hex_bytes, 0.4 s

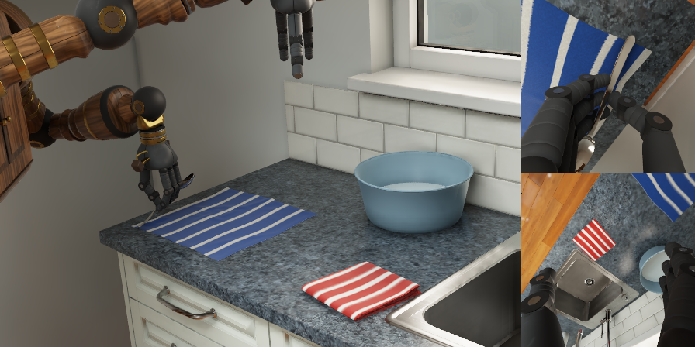R 41 294 1404, 0 100 0, 3 0 100, 126, tips 0 -75 145, 23 74 147, 0 74 147, -23 74 147. L -280 669 1734, 0 100 -1, -91 1 42, 0, tips 0 8 144, 23 -7 146, 0 -6 146, -23 -3 145. Camera 718, -3 34 94, 100 8 0

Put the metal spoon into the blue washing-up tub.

8008008008008008000008008008008008008008008008008008008007595EE540902861620FFF800800800800800800800800800800800800
